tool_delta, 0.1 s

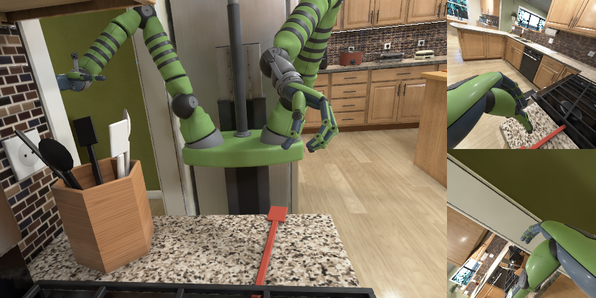R -425 49 823, 79 5 -61, -61 2 -79, 118, tips 15 -28 141, 23 110 144, 6 110 144. L 139 194 537, -34 72 -61, -87 2 50, 35, tips 15 -14 146, 23 -64 144, 6 -64 144. Camera 370, -3 34 94, 100 9 0

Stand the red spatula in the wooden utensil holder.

R500500500500500500500 L494514536501478492490t500496500i500499500m501500500
